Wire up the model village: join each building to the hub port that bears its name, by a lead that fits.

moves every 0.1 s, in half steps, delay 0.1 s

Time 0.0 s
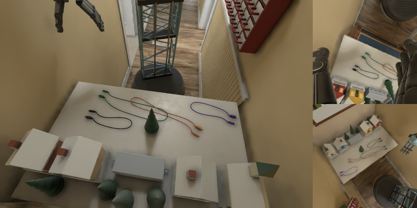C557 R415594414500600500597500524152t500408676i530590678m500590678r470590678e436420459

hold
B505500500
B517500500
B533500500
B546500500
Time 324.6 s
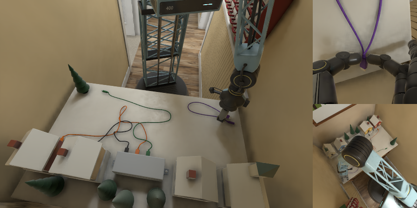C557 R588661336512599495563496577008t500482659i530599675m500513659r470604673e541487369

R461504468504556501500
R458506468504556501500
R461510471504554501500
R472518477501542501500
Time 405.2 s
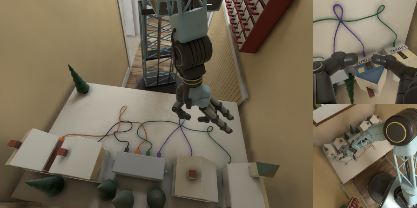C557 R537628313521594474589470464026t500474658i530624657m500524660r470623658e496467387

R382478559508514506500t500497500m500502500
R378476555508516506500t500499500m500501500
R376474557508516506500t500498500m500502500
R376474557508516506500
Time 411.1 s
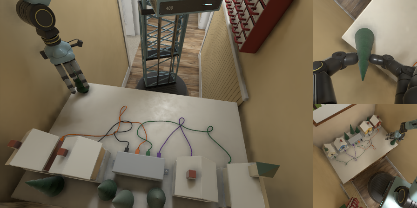C557 R400635377500600499553499415020t500475658i530618662m500518660r470616664e438471433

Ri500492506r500492505
Rt500506497i500492505r500492505
Ri500492505
Rt500506497i500492505m500491496r500493504
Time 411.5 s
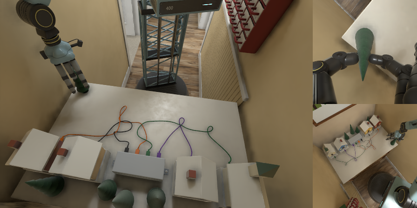C557 R400635377500600499553499415018t500476658i530608669m500517660r470606671e438471433

Ri500492505
hold
Rr500497501
hold
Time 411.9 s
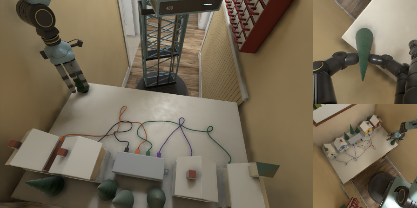C557 R400635377500600499553499415017t500476658i530600675m500517660r470600674e438471433

Rt500506497r500497501
R499500501r500496502
hold
hold
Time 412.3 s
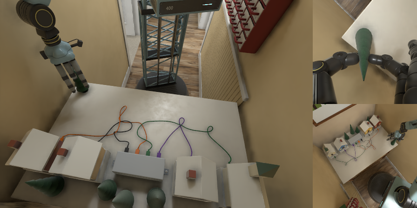C557 R399635378500600499553499415016t500477657i530599675m500516660r470596676e438471433

hold
R500490500
R500482500
R500470503
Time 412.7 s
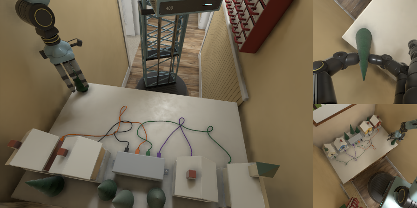C557 R399635378500600499553499415015t500477657i530599675m500516659r470595677e438471434

R500462503
R499454501
R500456500
R501474501
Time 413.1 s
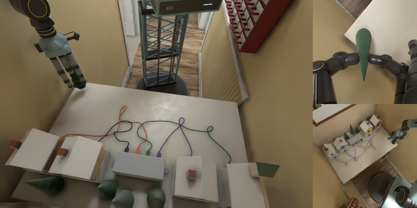C557 R399627378500600499553499415015t500478657i530599675m500516659r470595677e441466437

R500490500
hold
R500500500
R503500500
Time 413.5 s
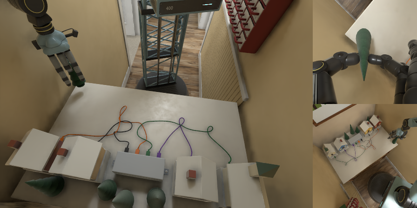C557 R399624378500600499553499415014t500478657i530599675m500515659r470595677e442464438

R516500496500496500500t500506498m500492497
R533498488500492500500
R554498472500488500500
R570498460500484500500
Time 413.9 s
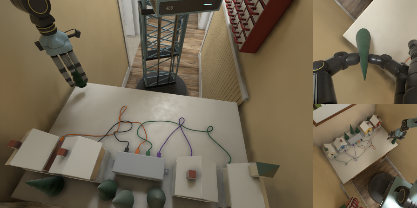C557 R403624376500600499556499417013t500479657i530599675m500515660r470595677e443464437

R581500451500480500500
R590498449500480500500t500506498m500491496
R591496447500480500500e531490466
R591494447500478500500
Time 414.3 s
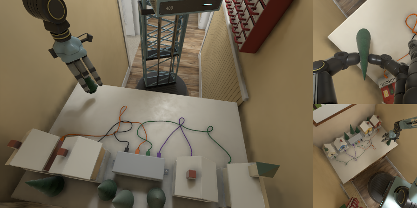C557 R421624366500600499567499426012t500479658i530599675m500515660r470595677e449461430

R590496449500478500500
R591498447500478500500
R588498447500478500500
R585496447500478500500
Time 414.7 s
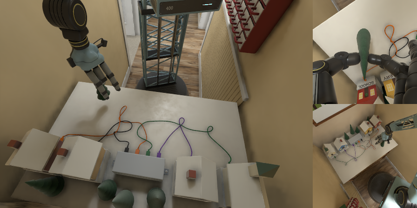C557 R439623355500600499578500438012t500480658i530599675m500515660r470595677e456460423

R584496446501480499500
R584496443501480499500
R585498444500478500500
R590498449500478500500
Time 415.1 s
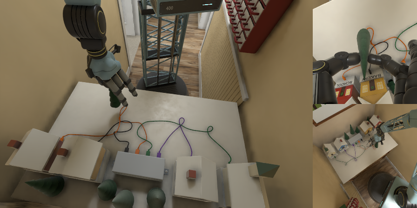C557 R457622344500600500587500450011t500480658i530599675m500514660r470595677e463460414

R591500450500478500500
R588500450500478500500e529510464
R585498447499478499500
R584494446499480499500
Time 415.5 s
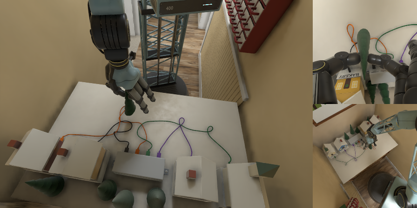C557 R476622333500600500594500465011t500480658i530599675m500514660r470595677e471462406

R585494444500480500500
R585500447500480500500
R575516454499482501500
R557532464500486500500
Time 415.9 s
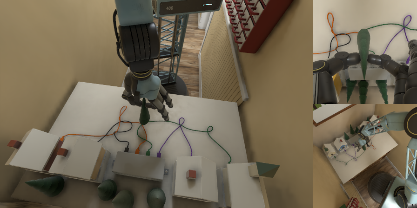C557 R493622322500600500598500479011t500480658i530599675m500514660r470595677e477465398

R536544476499492499500
R516548490499496499500
R504540496
R503530497
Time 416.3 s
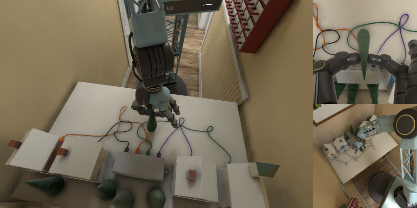C557 R500631318500600500599500484011t500480658i530599675m500514660r470595677e480471389

R501516499
hold
hold
hold
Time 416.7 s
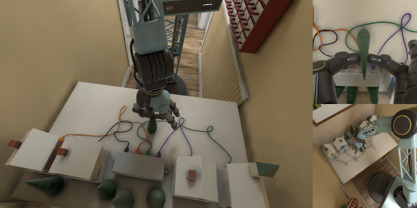C557 R500634318500600500599500484011t500480658i530599675m500514660r470595677e481474387

R500502500
R500504500m500493497
R500504500t500502499m500498499
Rt500499500m500501500
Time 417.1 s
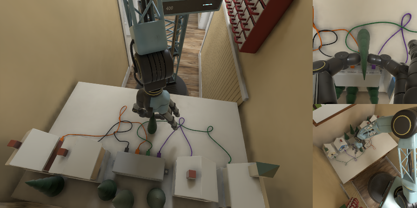C557 R500635318500600500599500484010t500480658i530599675m500514660r470595677e481474387

hold
Rt500498500m500501500
R500500500501500501500m500501500
Rt500496500m500503500
Rt500494500i500508495m500508500r500510495
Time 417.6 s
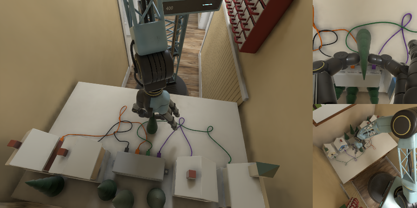C557 R500635318499600500599501484014t500478658i530599675m500516660r470595677e481474387

Rt500491501i500515491m500511500r500517491
Rt500490500i500516490m500512500r500522486
Rt500490501i500513490m500511500r500518487
Rt500494501i500508494m500507500r500512491
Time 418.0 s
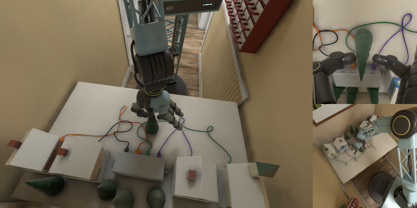C557 R500635318499600500599501484032t500470658i530613667m500526660r470611668e481474386

Ri500505496r500507494
R500496500t500500499r500504497
R503490500i500505496
R503474503i500505495r500504496
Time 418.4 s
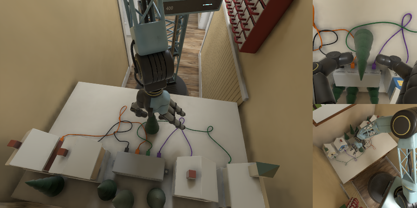C557 R500634318499600500599501484044t500465658i530620661m500533660r470621660e481474387

R503456503r500503497
R501434501i500504496r500503497e493464535
R500420500i500503497r500504496
R499414501i500503497
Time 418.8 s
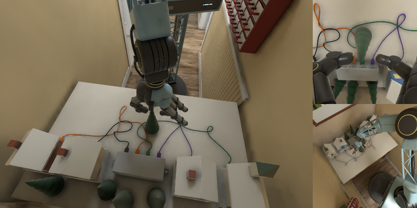C557 R500624318499600500599501484044t500465658i530620661m500533660r470622660e481469391

R500418500
R500446500i500503497r500503497
Ri500503497
Ri500503497
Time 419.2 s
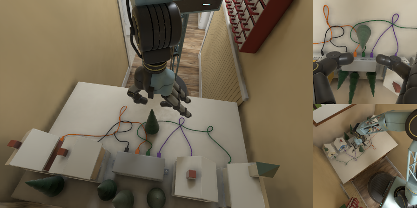C557 R500610318499600500599501484044t500465658i530618663m500533660r470621660e482460400

Ri500503497
R500498503t500499500m500501500r500503497
R496496521i500505496
R492494544
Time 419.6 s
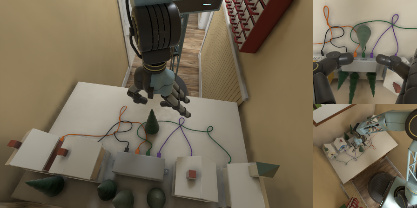C557 R500610318499600500599501484044t500465658i530616665m500533660r470621661e481461400

R495488569t500497503i500506495m500503503r500503497
R500482583t500498502i500505496m500502501
R503480598t500495507i500504496m500505506r500503497
R502478605500500500500t500499502m500502502r500503497
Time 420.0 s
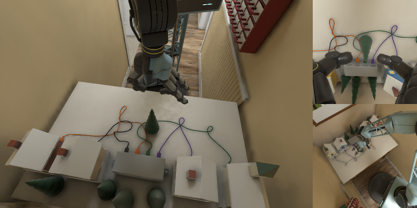C557 R499608333499600500599501484050t500463660i530622659m500535662r470619662e482454408

R500478606t500495506m500504506r500503497
R499480602t500498504m500500501r500503497
R500484592t500495506m500503505r500503497
R502486579t500498502m500500501r500504496
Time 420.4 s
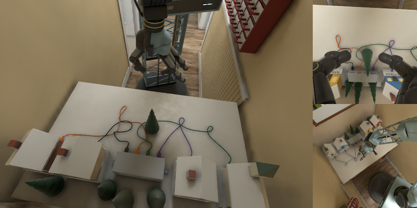C557 R499604352499600499599501484058t500458666i530624657m500539668r470617664e487443423

R505488559t500498502m500503505
R502492540t500496505m500505507r500506495
R501496518
hold
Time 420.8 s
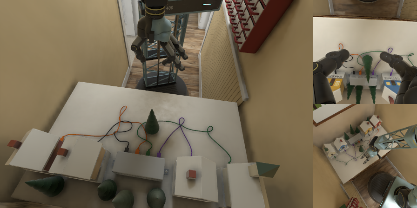C557 R500601366499600499599501484068t500453672i530624657m500545675r470616664e491437432

Rr500505496
Rr500505496
R500500500r500505496
Rr500504496
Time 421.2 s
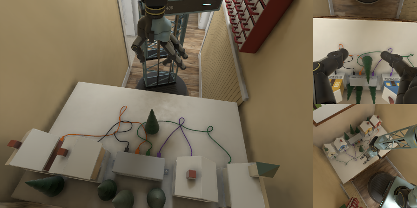C557 R500601366499600500599501484071t500451674i530624657m500546676r470621660e491437433

hold
hold
hold
hold
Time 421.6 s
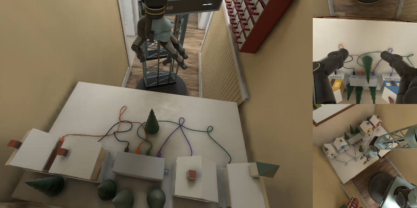C557 R500601366499600500599501484071t500452674i530624657m500546676r470624657e491437433

hold
hold
hold
hold
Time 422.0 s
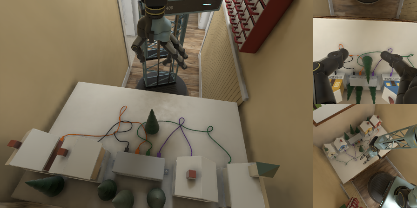C557 R500601366499600500599501484071t500452674i530624657m500546676r470624657e491437433

hold
hold
hold
hold
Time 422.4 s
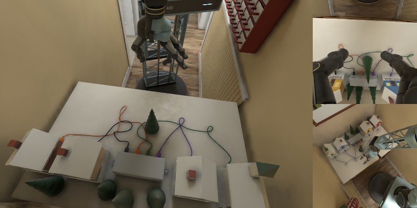C557 R500601366499600500599501484071t500452674i530624657m500546676r470624657e491437433

done
